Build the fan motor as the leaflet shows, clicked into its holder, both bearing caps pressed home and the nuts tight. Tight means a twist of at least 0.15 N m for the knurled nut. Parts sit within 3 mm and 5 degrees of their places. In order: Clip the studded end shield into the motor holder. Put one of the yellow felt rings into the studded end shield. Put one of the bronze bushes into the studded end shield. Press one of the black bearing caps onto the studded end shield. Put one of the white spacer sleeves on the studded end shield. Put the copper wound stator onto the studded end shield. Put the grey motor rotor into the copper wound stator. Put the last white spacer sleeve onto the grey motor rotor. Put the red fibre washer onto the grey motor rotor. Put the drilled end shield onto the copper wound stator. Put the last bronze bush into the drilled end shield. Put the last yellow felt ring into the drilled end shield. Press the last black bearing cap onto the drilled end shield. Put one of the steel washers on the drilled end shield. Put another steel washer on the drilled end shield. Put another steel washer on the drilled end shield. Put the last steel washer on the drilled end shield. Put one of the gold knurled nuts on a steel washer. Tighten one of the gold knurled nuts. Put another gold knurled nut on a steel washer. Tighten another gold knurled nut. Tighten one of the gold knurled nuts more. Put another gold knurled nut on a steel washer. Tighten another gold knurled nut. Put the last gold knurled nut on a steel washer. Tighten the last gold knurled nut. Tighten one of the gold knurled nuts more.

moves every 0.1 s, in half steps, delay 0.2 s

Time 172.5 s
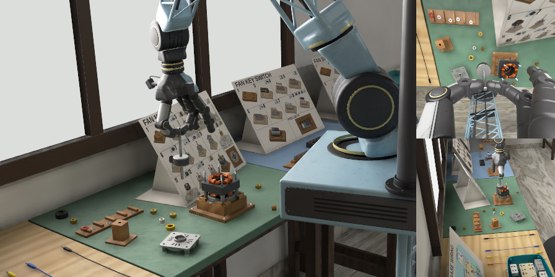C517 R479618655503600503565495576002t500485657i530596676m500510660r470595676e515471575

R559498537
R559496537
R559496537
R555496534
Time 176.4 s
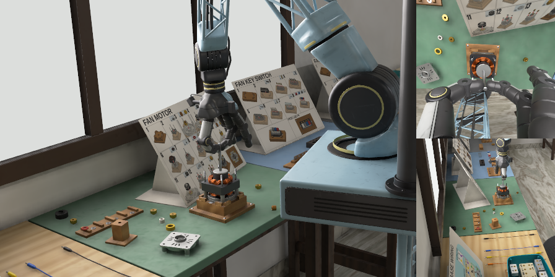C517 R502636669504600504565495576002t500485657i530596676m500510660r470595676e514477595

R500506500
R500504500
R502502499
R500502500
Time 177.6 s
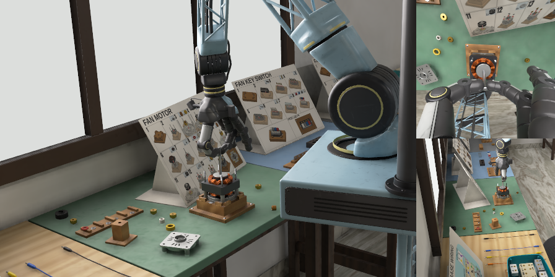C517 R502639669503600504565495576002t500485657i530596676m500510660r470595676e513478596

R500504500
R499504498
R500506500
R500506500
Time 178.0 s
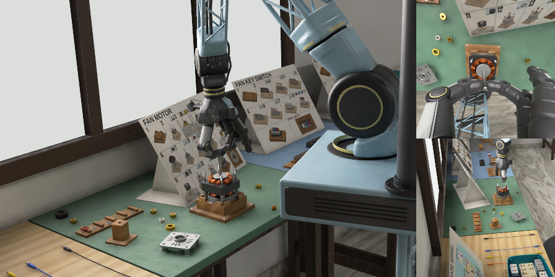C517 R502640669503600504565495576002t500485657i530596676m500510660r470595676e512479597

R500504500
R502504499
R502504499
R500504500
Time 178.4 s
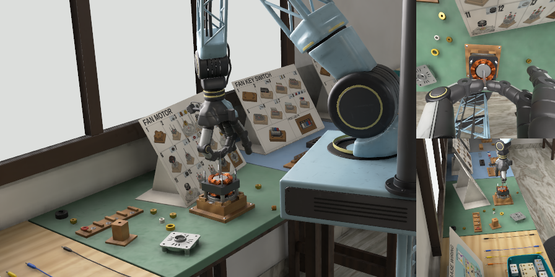C517 R501642669503600504565495576002t500485657i530596676m500510660r470595676e512480598

R500504500
R500504500
R502504499
hold
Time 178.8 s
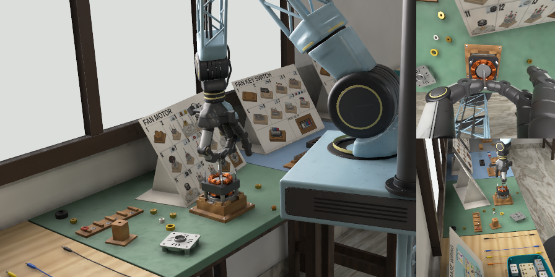C517 R501643669503600504565495576002t500485657i530596676m500510660r470595676e511480599

hold
hold
R500500500
R500502500
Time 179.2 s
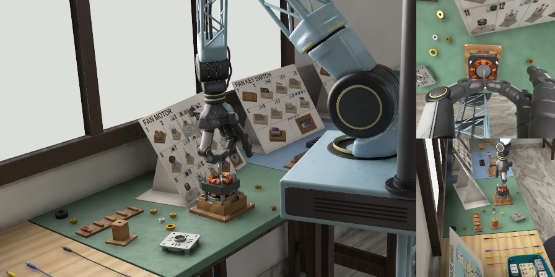C517 R502644669503600504565495575002t500485657i530596676m500510660r470595676e511481599

R500504500
hold
R500504500
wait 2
R500506500
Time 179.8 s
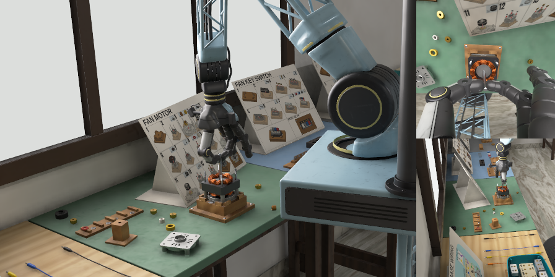C517 R501644669503600504565495575001t500485656i530596676m500510659r470595676e511481599

hold
R502508499
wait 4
R499504498
R499500498
hold
hold
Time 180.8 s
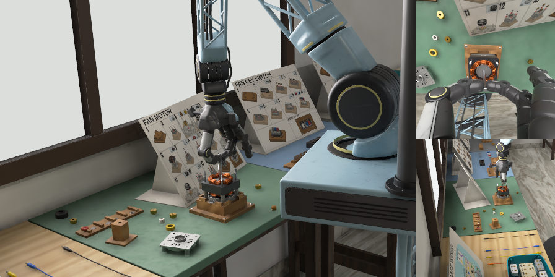C517 R501644669503600504565495575002t500485656i530596676m500510659r470595676e511481599

Rt500507497i500499500m500487493
Rt500502499m500495498
Rt500499500i500501500m500499500
Ri500501500m500501500
Rt500499500
R500500500
R500492500t500497500m500502500
R500482500t500493500i500509495m500509500r500510495
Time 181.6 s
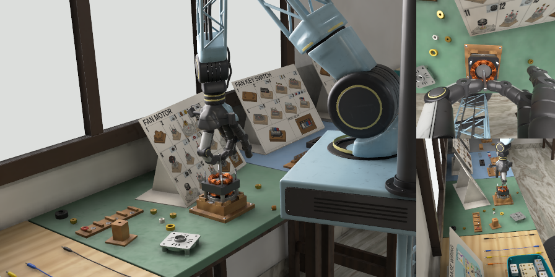C517 R501644669503600504565495576006t500483657i530596676m500512660r470595676e511481599

R500470500t500489501i500517490m500513500r500517491
R500462500t500493501i500520488m500509500r500517490
R500458500496500502500t500497500i500516489r500516489
R500460500494500505500i500512491r500513490
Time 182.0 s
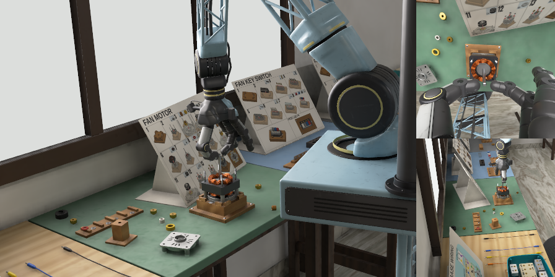C517 R501638669503600504565495575025t500474657i530611667m500523660r470610668e513478596

R500466500494500505500t500501500i500508493r500510492
R500476500495500504500t500501501
R498488501
R498496501498500501500
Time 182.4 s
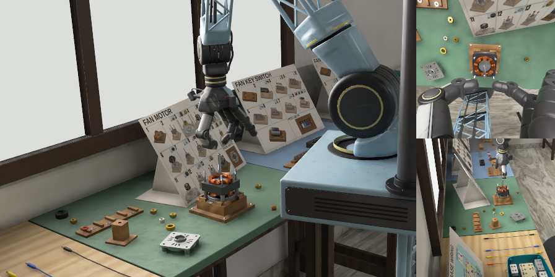C517 R501631669500600501565500576026t500475657i530622660m500523660r470623658e519474594

Ri500503497r500501499
R500500500
Ri500503497
hold
Ri500503497
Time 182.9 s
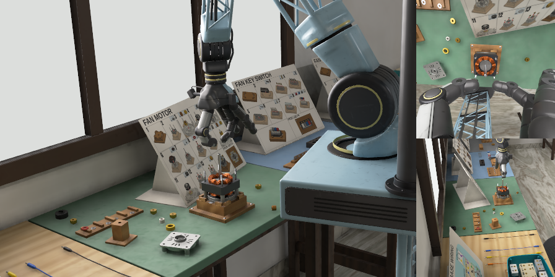C517 R501630669500600500565500576025t500475658i530619662m500523660r470624657e519474595

R489500496500508500500i500503497
R478498490500516500500i500506494
R464498483500524500500
R453498479500530500500
R448498477500534500500
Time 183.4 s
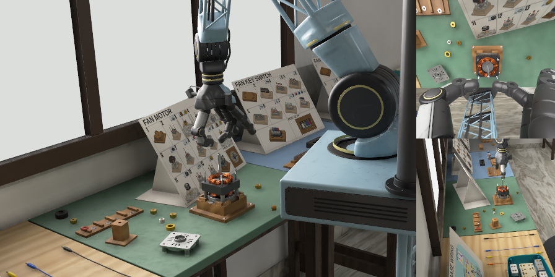C517 R497630667499600500573500568025t500475658i530618663m500523660r470624657e516475592

R447498476500534500500
R448498477500534500500
R447498480500534500500
R449502479500534500500
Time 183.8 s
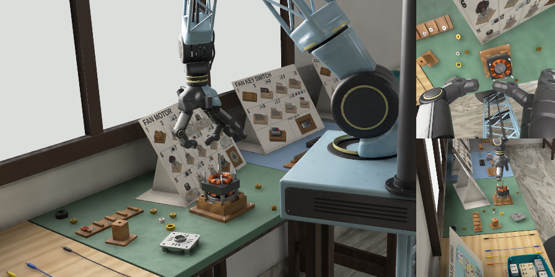C517 R486630662500600500588500547025t500475658i530619662m500523660r470624657e509477585

R453506479500534500500
R456510480500534500500
R461516482500534500500
R462522484500534500500
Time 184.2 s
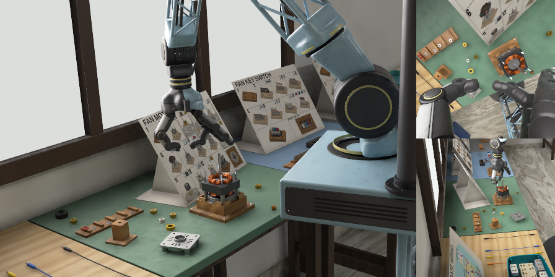C517 R474631657500600500598500519025t500475658i530619662m500523660r470624657e502481579

R465526485500534500500
R468532488501534502500e461534482
R470538487501534502500
R473540488500534500500
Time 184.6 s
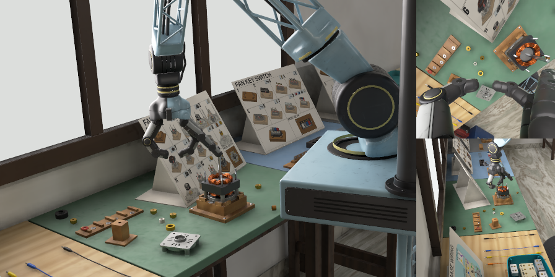C517 R468636655500600500600500496025t500475658i530619662m500523660r470624657e494487575

R476540491500534500500
R480542494501534502500
R481544493501532502500
R481552493500526500500
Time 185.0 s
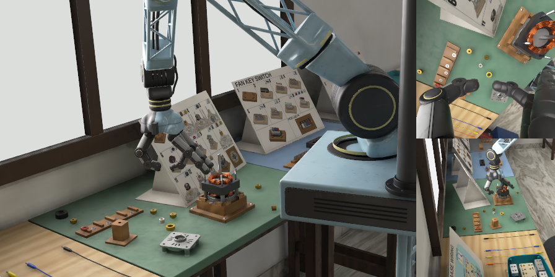C517 R462645652500600500596500470025t500475658i530619662m500523660r470624657e486496573

R481562493500518500500
R487576495
R494584496
R497572499
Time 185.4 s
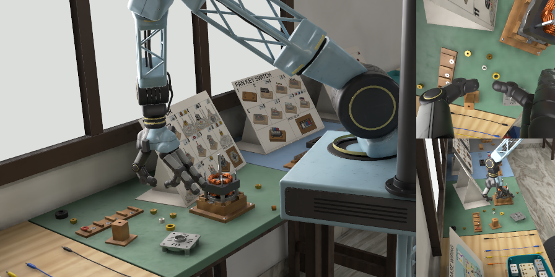C517 R458659651500600500590500457025t500475658i530619662m500523660r470624657e478505574

R497550499
R499524498
hold
hold
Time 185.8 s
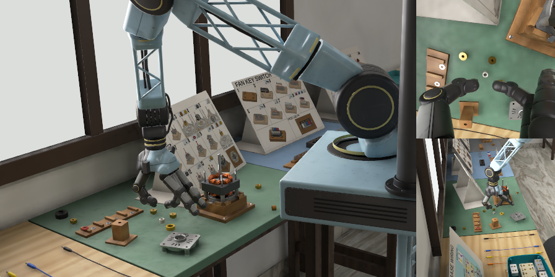C517 R458671651500600500590500457025t500475658i530619662m500523660r470624657e474512579

hold
hold
R501506502
R501512502
R500520500
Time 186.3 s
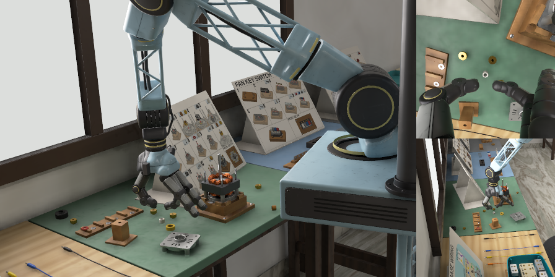C517 R458671651500600500590500457025t500475658i530619662m500523660r470624657e474512579

R500526500
R502530499
R502528499
R502522499
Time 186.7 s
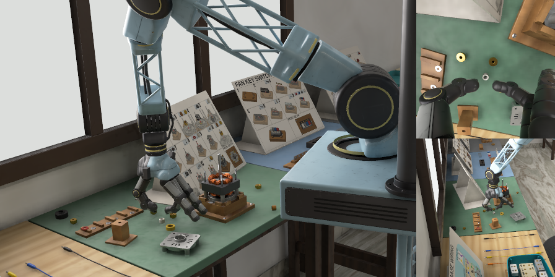C517 R458675651500600500590500457025t500475658i530619662m500523660r470624657e473516581

R500516500
hold
hold
hold
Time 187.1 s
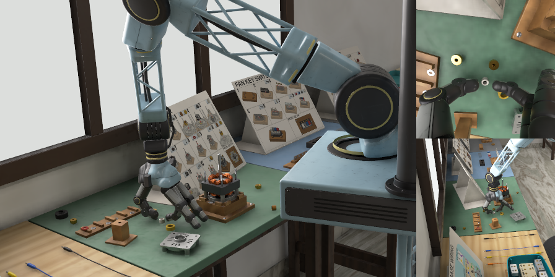C517 R458680651500600500590500457025t500475658i530619662m500523660r470624657e472518583

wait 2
Rt500503500m500497500
Rt500505500m500495500
hold
Rt500504500m500495500
